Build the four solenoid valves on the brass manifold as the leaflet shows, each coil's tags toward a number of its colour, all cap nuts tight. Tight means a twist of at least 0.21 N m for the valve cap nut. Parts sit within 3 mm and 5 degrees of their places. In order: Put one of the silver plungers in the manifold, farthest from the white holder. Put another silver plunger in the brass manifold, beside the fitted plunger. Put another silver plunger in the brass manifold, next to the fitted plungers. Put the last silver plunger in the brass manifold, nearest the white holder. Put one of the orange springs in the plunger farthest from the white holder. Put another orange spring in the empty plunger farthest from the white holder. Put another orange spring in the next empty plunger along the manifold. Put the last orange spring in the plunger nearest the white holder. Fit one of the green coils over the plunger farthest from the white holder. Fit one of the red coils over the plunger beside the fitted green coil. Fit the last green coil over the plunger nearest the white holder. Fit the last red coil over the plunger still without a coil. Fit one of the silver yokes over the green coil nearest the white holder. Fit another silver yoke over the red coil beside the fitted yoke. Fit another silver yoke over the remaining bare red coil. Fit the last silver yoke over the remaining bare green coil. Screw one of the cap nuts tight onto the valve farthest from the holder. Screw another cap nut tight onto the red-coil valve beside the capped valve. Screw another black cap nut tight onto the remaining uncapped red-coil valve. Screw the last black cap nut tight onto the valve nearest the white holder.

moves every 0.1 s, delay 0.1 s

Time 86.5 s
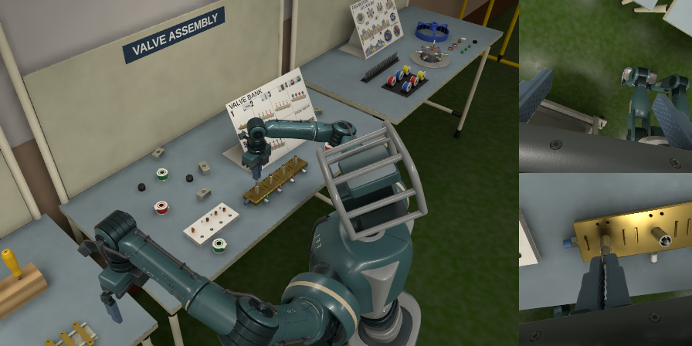C541 R497781566500600500566500575005e571736572 L432715395499600500548501588110e494681357

hold
hold
hold
R500509500
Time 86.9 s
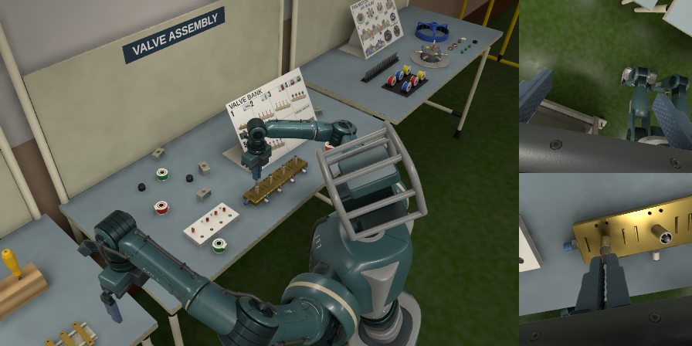C541 R497781566500600500567500574005e571736572 L432715395499600500548501588110e494681357

R500517500
R500519500
R500515500
R500509500
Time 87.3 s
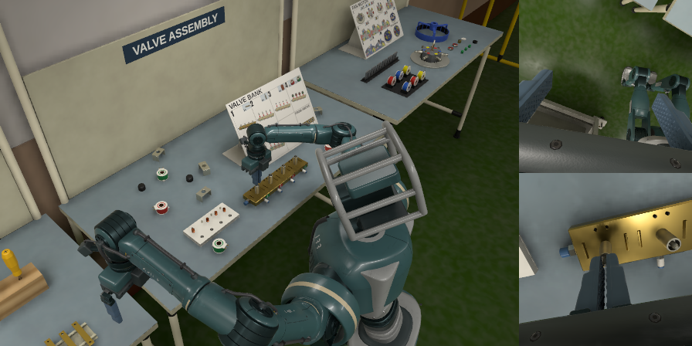C541 R497788566500600500567500574005e571739572 L432715395499600500548501588110e494681357

R500504500500500500514
hold
hold
hold
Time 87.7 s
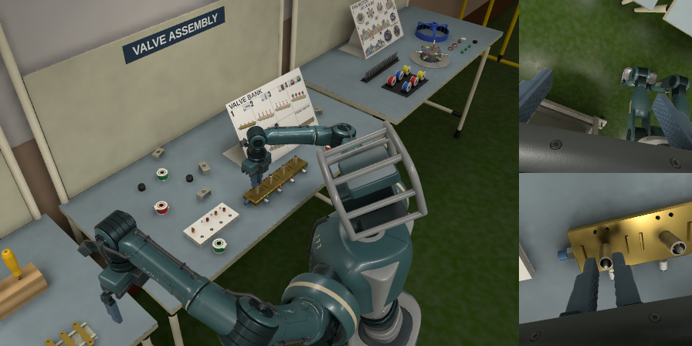C541 R497789566500600500567500574019e571740572 L432715395499600500548501588110e494681357

R500498500
R500492500
R497486499500499500500
R484488489500491500500
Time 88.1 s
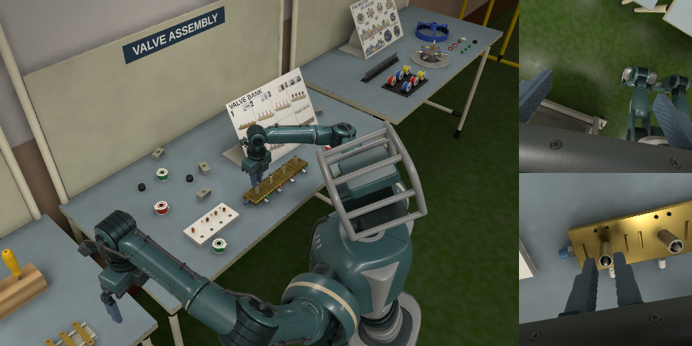C541 R496786566500600500567500574019e571739572 L432715395499600500548501588110e494681357

R470495477500482500505
R460501469500477500500
R456504466500474500500
R457507467500473500500e455499478
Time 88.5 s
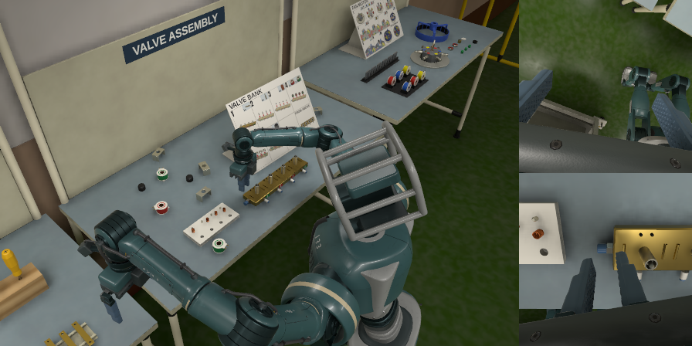C541 R483785556500600500545500590024e559739569 L432715395499600500548501588110e494681357

R460509469500474500500e458499476
R470512477500483501500
R482514486500493501500
R492511495
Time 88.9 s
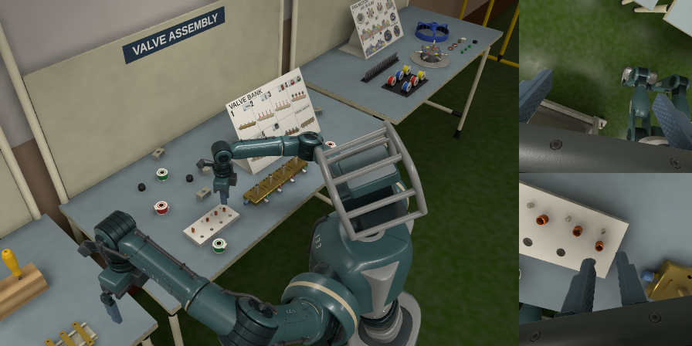C541 R467791544500600500515500599024e541740558 L432715395499600500548501588110e494680357

R498506499
hold
hold
hold
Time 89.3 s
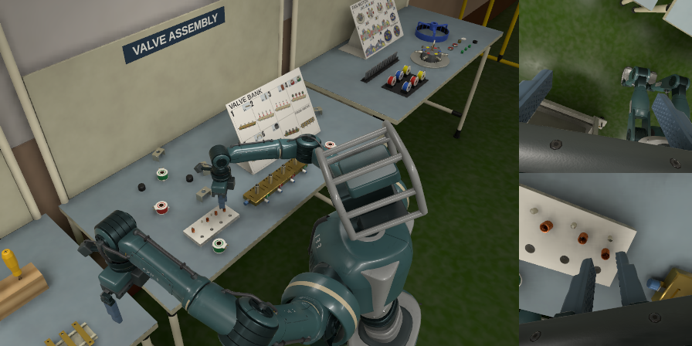C541 R466792544500600500515500599024e540741558 L432715395499600500548501588110e494680357

R501508500
R501516499
R501516500
R500509500500500500495
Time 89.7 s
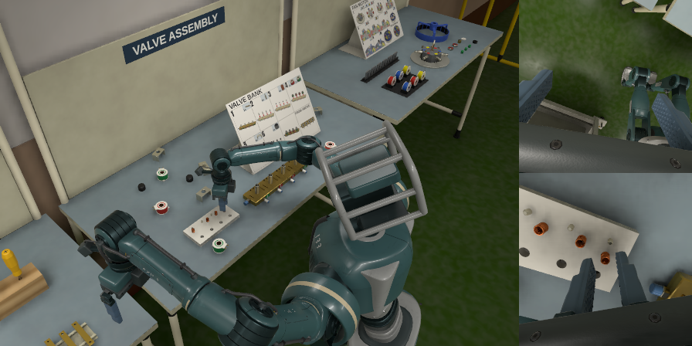C541 R467797544500600500515500599024e541743558 L432715395499600500548501588110e494680357

R500504500
hold
R500501500
R500501500500500500488
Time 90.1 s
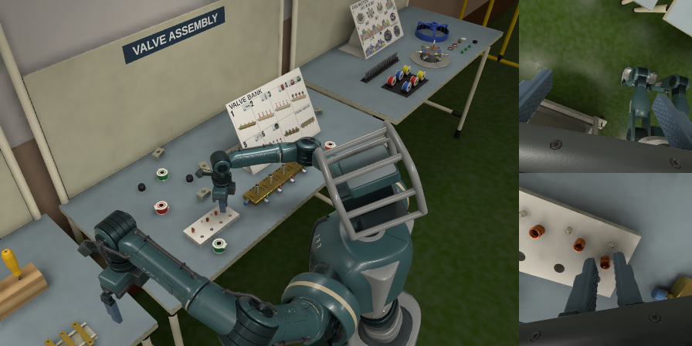C541 R467798544500600500515500599019e541744558 L432715395499600500548501588110e494680357

hold
hold
hold
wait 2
R500492500
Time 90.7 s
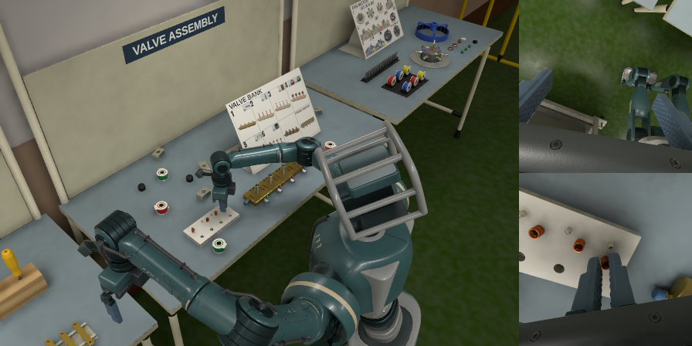C541 R467798544500600500515500599010e541744558 L432715395499600500548501588110e494680357

R502483501
R508470508500503500500
R517463517500506500500
R530471529500509500500e529484520
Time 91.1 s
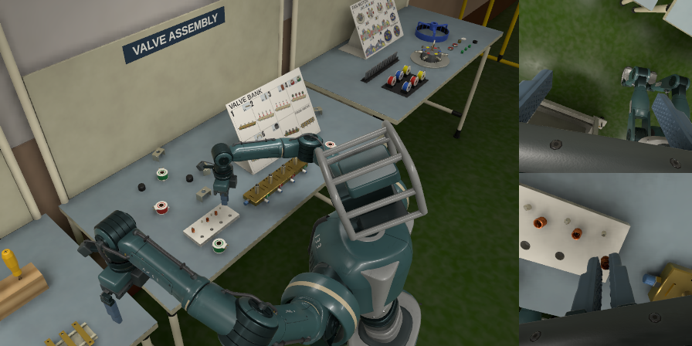C541 R470787547500600500519500598010e544739561 L432715395499600500548501588110e494680357

R540484539500512499500
R545494543499513499500
R546497544499514500500
R545498544500513500500
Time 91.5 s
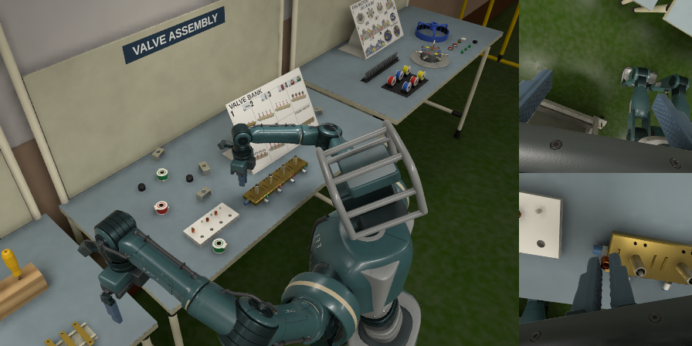C541 R489782565499600500537500593010e564737570 L432715395499600500548501588110e494680357

R545498544500513499500
R546499544500513499500e544497508
R545498544500513500500e542495505
R545497544500513500500
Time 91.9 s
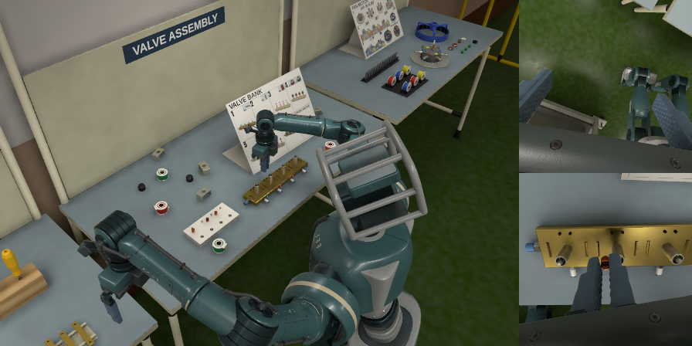C541 R507782582500600500553500585010e579737574 L432715395499600500548501588110e494680357

R545498545500513500500
R545499544500510500500
R542500541501506499500
R533504532501503499500
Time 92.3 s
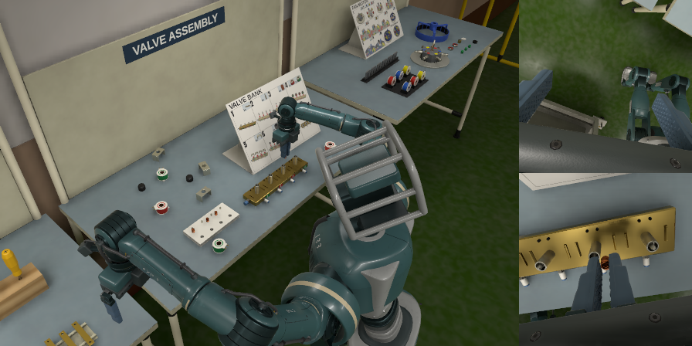C541 R529781603500600500567500575010e597736574 L432715395499600500548501588110e494680357

R521508521
R510507510
R503504503
R500502500
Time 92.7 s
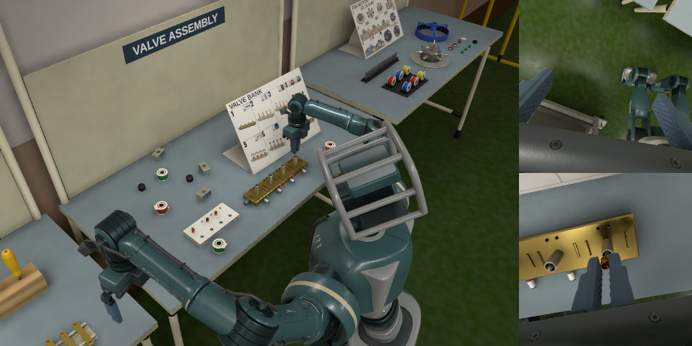C541 R535784609500600500567500574010e600737573 L432715395499600500548501588110e494680357

hold
hold
hold
R501502499
R503503499
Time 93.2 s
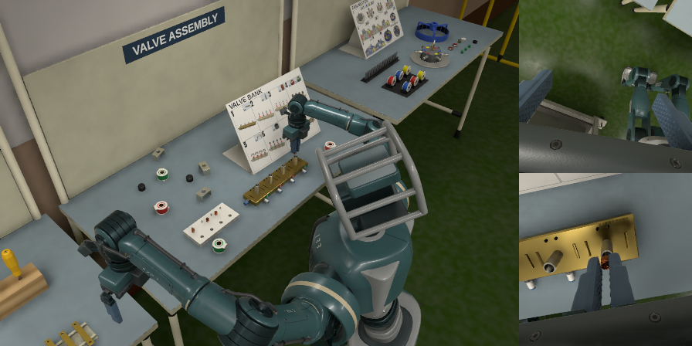C541 R535784608500600500567500574010e601737573 L432715395499600500548501588110e494680357

R503504500
R501503500
R500504500
R500506500
